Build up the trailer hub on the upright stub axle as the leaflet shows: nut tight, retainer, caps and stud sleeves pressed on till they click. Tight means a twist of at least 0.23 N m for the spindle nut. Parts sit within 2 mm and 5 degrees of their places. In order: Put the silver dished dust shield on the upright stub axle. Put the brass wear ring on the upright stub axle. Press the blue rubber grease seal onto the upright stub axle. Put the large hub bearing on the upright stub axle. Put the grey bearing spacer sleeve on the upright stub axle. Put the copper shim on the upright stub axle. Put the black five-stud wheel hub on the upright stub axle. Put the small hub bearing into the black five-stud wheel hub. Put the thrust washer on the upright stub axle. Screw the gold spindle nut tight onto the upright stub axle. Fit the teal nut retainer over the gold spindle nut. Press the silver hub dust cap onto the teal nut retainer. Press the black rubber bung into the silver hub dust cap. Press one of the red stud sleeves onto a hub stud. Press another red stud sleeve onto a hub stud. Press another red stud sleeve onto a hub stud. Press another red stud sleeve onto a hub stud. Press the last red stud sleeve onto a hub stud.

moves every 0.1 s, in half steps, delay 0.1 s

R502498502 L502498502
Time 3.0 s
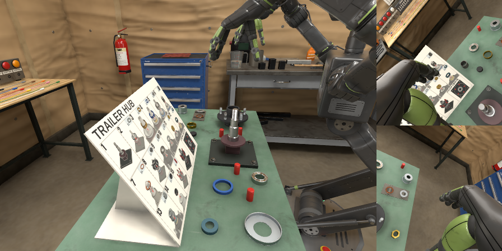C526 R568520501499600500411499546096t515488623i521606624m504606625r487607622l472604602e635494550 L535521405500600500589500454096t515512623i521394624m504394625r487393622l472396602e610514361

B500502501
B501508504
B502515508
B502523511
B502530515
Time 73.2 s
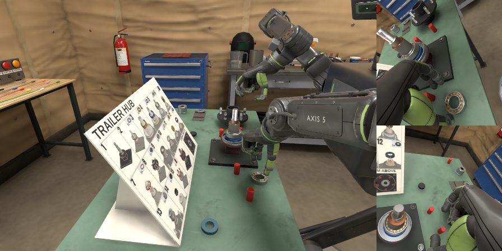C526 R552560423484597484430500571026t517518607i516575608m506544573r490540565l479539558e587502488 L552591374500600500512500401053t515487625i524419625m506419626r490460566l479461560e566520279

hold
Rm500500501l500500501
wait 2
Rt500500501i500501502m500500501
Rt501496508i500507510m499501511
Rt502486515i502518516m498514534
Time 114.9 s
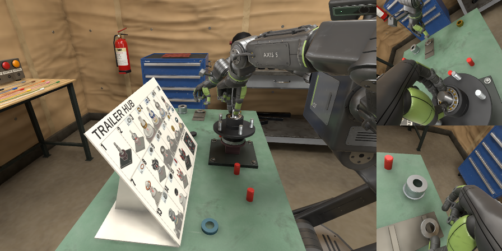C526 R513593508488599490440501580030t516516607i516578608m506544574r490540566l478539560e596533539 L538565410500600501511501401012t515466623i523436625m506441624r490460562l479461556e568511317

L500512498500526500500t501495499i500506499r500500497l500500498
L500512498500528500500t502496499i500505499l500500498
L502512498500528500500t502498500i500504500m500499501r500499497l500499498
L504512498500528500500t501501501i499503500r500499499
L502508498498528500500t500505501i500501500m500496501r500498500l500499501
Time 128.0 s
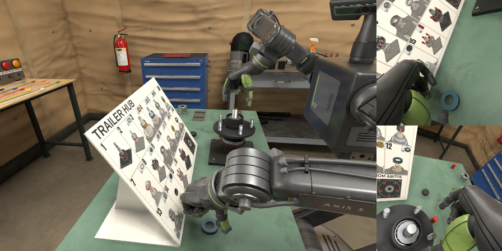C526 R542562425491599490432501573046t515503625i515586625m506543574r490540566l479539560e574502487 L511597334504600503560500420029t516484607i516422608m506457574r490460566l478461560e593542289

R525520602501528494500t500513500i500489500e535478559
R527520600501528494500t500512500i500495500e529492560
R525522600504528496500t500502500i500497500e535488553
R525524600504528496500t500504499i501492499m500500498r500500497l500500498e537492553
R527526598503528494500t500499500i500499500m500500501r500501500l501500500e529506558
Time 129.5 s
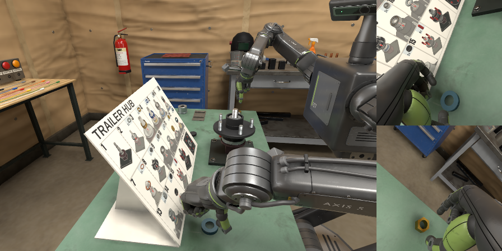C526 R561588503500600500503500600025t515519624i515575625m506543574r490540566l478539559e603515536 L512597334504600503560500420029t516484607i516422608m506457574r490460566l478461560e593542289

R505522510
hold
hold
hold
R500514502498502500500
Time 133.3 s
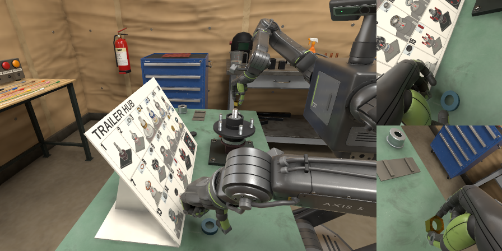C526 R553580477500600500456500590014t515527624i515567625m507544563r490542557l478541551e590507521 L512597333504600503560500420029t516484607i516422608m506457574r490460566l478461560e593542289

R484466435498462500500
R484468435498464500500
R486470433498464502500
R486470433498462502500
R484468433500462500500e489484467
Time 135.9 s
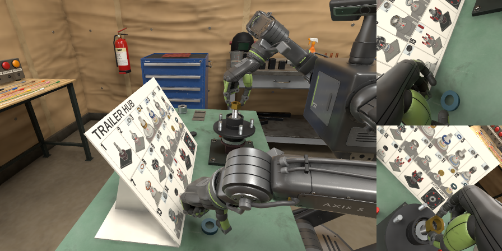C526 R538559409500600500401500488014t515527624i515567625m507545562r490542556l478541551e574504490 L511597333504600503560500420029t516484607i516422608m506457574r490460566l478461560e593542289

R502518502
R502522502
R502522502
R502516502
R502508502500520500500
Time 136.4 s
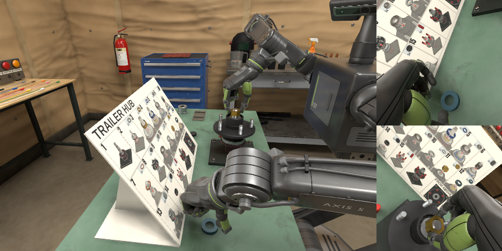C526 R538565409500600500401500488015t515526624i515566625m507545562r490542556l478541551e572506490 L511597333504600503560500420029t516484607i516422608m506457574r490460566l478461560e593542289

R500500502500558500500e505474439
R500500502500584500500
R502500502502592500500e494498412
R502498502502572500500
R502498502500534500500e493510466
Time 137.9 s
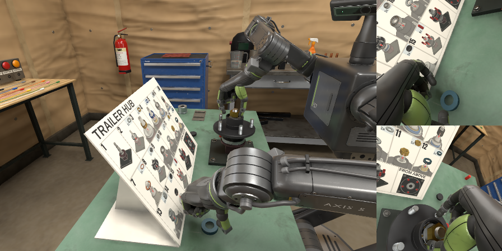C526 R533566409500600500416500555033t512512624i515574625m507545565r490540558l478540552e568508472 L512597333504600503560500420029t516484607i516422608m506457574r490460566l478461560e593542289

R474500502500494500500t505507500m500500506l501498504
R477498510500492500500t503509500m500500506r500500503l500500504
R484498522500492502500t501509500r500500502
R497498530500492502500t498508500m500499503r500500502l500500503
R509498535500490500500t496507499r500500502
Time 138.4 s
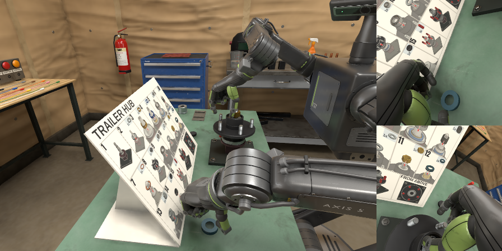C526 R528567412500600500413500549026t523519624i515575625m507544573r490540564l478539559e568509475 L511598333504600503560500420029t516484607i516422608m506457574r490460566l478461560e593542289

R519498534500490500500t492503499r500500502
R531500527500490500500t489497500
R535500511500488500500t489491501
R532500493500488498500t492487502
R520500480500490500500t496487502
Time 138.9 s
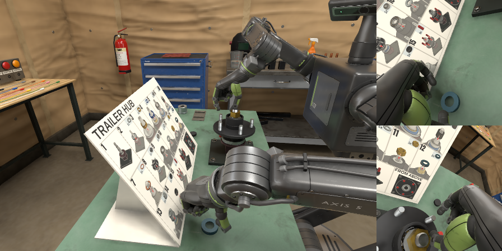C526 R534566417500600500409500542020t511524623i515575625m507543574r490540565l478539560e569508483 L512597334504600503560500420029t516484607i516422608m506457574r490460566l478461560e593542289

R509500469500490500500t500489501
R497498466500490500500t503494501
R487498467500492500500t506498500
R482498474500492500500t509502501
R477498486500492500500t509507501
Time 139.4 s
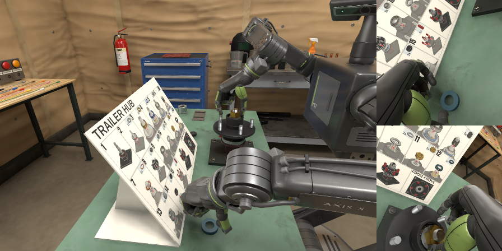C526 R533567408500600501406500533037t511507624i515575625m507543574r490540565l478539560e568509476 L512597333504600503560500420029t516484607i516422608m506457574r490460566l478461560e593542289

R474498500498492502500t507510500
R479498516498490502500t504511500
R489498529500490500500t501511499
R497498536500492500500t498510499
R507498537500492500500t494507499
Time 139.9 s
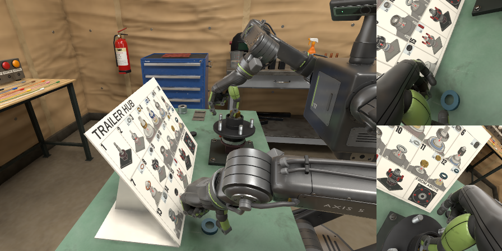C526 R528566410500600500403500526023t526521624i515575625m507543574r490540565l478539560e568511481 L511598333504600503560500420029t516484607i516422608m506457574r490460566l478461560e593542289

R519500536500490500500
R528502524500488500500t489494501
R533502507502488500500t488489502
R529500487502490500500t492486502
R522500472500490500500t496486501
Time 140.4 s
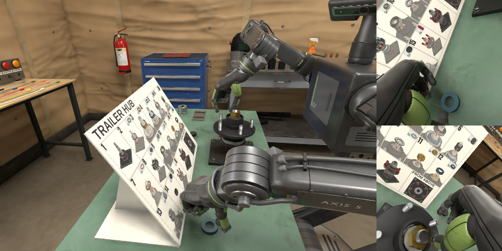C526 R533566415500600500402500517021t510524624i515575625m507543574r490540565l478539560e569510487 L511597334504600503560500420029t516484607i516422608m506457574r490460566l478461560e593542289

R511500465500490500500t501489501
R499498464500492500500t506492501
R489498467500492500500t509498501
R482498478498490500500t511504501
R477498492498492500500t508509500
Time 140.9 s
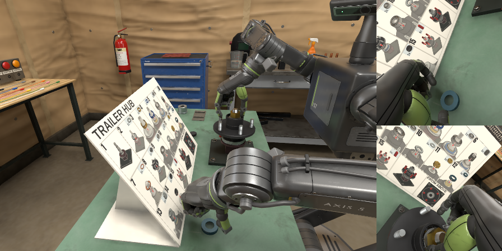C526 R532567406500600500400500508038t513506624i515575625m507543574r490540565l478539560e567511481 L512597333504600503560500420029t516484607i516422608m506457574r490460566l478461560e593542289

R477498508500492502500t505511500
R482498522500492502500t502512499
R489498533500492500500t499511499
R497498538500490500500t494509499
R508498541500490500500t492504500
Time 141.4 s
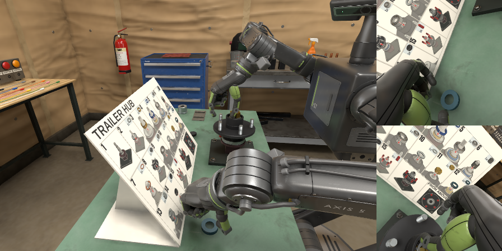C526 R528566408500600500400500501023t526521623i515575625m507543574r490540565l478539560e567513485 L511598333504600503560500420029t516484607i516422608m506457574r490460566l478461560e593542289

R521502534500490500500t490497501
R530504517500490500500t488491502
R532502497502488500500t490487502
R528500479502488500500t494486502
R519498466500490500500t499488501
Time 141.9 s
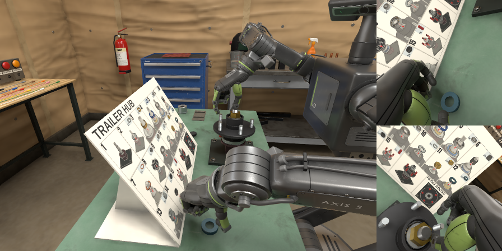C526 R533566412500600501400500491024t507520624i515575625m507543574r490540565l478539560e568513492 L511597334504600503560500420029t516484607i516422608m506457574r490460566l478461560e593542289

R511498463500492500500t504491501
R501498464500492500500t509497501
R489498471498492500500t511503501
R480498484498490500500t510508501
R476498500500490500500t507511500
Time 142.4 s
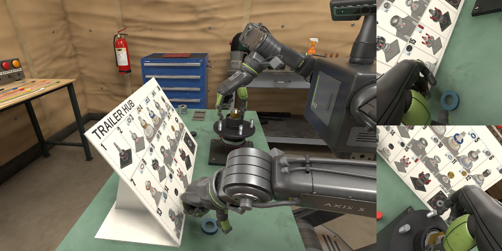C526 R532567403500600500401501483037t515507625i515575625m507543574r490540565l478539560e566514486 L512597333504600503560500420029t516484607i516422608m506457574r490460566l478461560e593542289

R477498516500492502500t503512499
R483498530498492502500t499512499
R489498537500492500500t495510499
R498500540500490500500t493505500
R511502535500490500500t490497501
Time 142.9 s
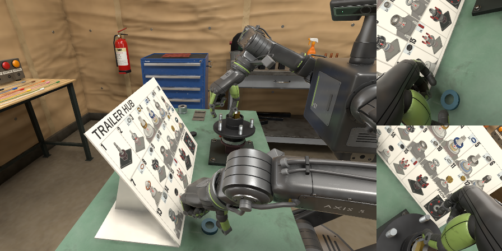C526 R528566408500600500403500475016t524529623i515575625m507543574r490540565l478539560e567516493 L511598333504600503560500420029t516484607i516422608m506457574r490460566l478461560e593542289

R524504526502490500500t488491501
R531504507500488500500t489487502
R533500487500490500500t494485501
R528498475500490500500t499487501e498490482
R521498466500490500500t503490501
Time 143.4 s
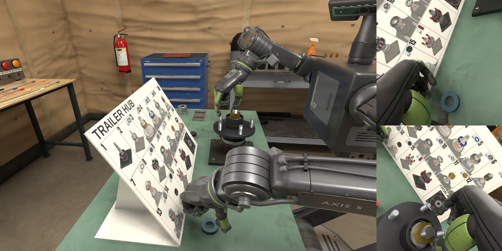C526 R533566409500600500406500467029t505516623i515575625m507543574r490540565l478539560e568516495 L511597334504600503560500420029t516484607i516422608m506457574r490460566l478461560e593542289

R511498463500490500500t508496501
R499498466500492500500t510502501
R488498477498492500500t510508501
R479498492498492500500t507511500
R475498508500492500500t504513500
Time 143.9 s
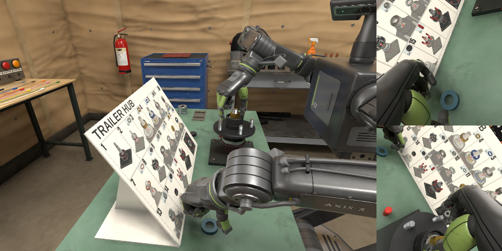C526 R533567402501600500409501459037t519507625i515575625m507543574r490540565l478539560e566517490 L512597333504600503560500420029t516484607i516422608m506457574r490460566l478461560e593542289

R474498522500490502500t499514500
R481498532498490502500t495509500
R488500541500492500500t493506500
R498502542502492500500t490500500
R511504537502490500500t487493501
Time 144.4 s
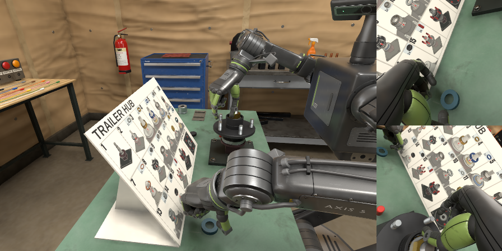C526 R528566408500600500412500452014t522530623i515575625m507543574r490540565l478539560e567519497 L511597333504600503560500420029t516484607i516422608m506457574r490460566l478461560e593542289

R522504520500490500500t487489501
R519502508t489484502
Rt494488500
Rt499492500
Rt505499500
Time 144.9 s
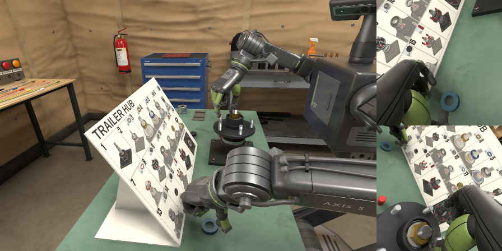C526 R531566410500600501414500448030t509515624i515575625m507543574r490540565l478539560e568520499 L512597333504600503560500420029t516484607i516422608m506457574r490460566l478461560e593542289

Rt506503500
hold
R502498504t505504500
Rt505504500
Rt505504500
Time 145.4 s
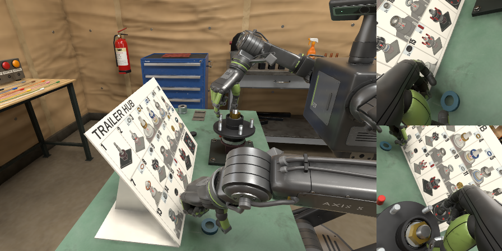C526 R530567411500600501414500448029t514516624i515575625m507543574r490540565l478539560e568520500 L511597334504600503560500420029t516484607i516422608m506457574r490460566l478461560e593542289

Rt504505500
Rt504505501
R504498500t505505501
R516498495498496500500t505506500
R529500487498492500500
R534500475498492500500
R531498463498492500500t509503500
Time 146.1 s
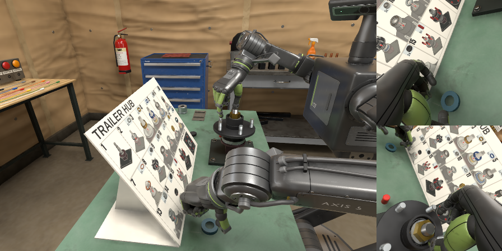C526 R534567409500600500417500445027t509517624i515575625m507543574r490540565l478539560e568520499 L511597334504600503560500420029t516484607i516422608m506457574r490460566l478461560e593542289

R516498458498492500500t511505500
R502498458498490500500t514509500
R485498467498492500500t514514499
R472498484500492502500t506513499
R470498507500492502500t499505499
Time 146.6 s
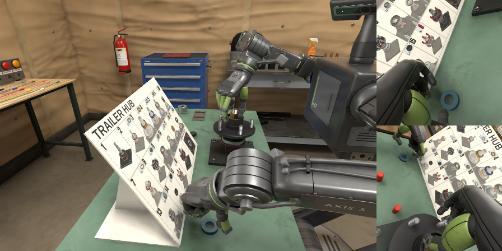C526 R533567400500600500422500438022t523522624i515575625m507543574r490540565l478539560e565521493 L512598333504600504560500420029t516484607i516422608m506457574r490460566l478461560e593542289

R474498520498492500500t495499500
R483496530498490500500t493496500
R491496535500490500500t493493501
R507498534500492500500t494491501
R521498528500492500500t495488501
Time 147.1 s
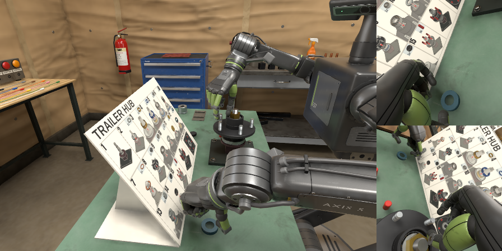C526 R529566407500600500427500431022t515522624i515575625m507543574r490540565l478539560e566525500 L511597333504600503560500420029t516484607i516422608m506457574r490460566l478461560e593542289

R529494513500490500500t498492501
R536494503500490500500t500493501
R538494503
R535496507t502501500
R521502506t502503500
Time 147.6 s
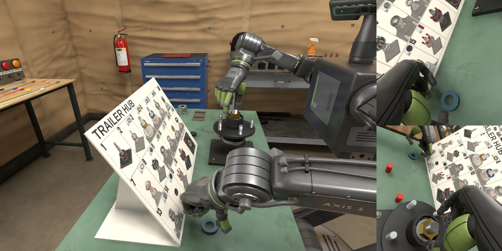C526 R537565409500600500432500427031t513513625i515575625m507543574r490540565l478539560e568524504 L512597333504600503560500420029t516484607i516422608m506457574r490460566l478461560e593542289

R509506505t502504499
hold
Rt501502500
hold
hold
hold
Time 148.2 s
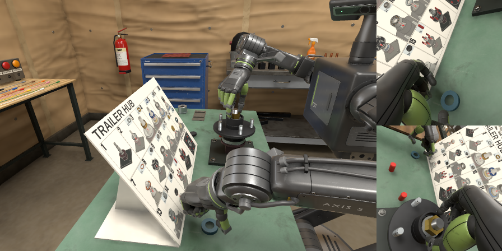C526 R538566409500600500431500427027t515518625i515575625m507543574r490540565l478539560e568524504 L511597333504600503560500420029t516484607i516422608m506457574r490460566l478461560e593542289

hold
R502498500
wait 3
Rt500505500i500496500
hold
Rt500505500i500496501
Rt500505500i500496501
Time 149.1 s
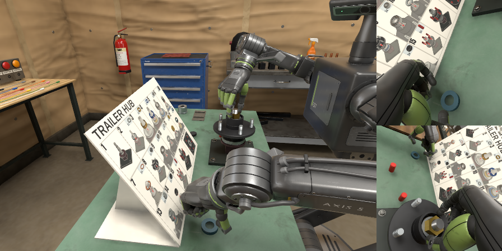C526 R538566409500600500431500427021t515522625i515572625m507543574r490540565l478539560e568524504 L511597333504600503560500420029t516484607i516422608m506457574r490460566l478461560e593542289

Rt501506499i501494499
Rt500506498i501493498m500500499r500501499l501501499
Ri501494498m500500498r500501498l501501498
Rt500509498i500494499
Rt500510499i500494499m500500498r500500498l500500498
Rt501510498i501493498m500500498l500500498
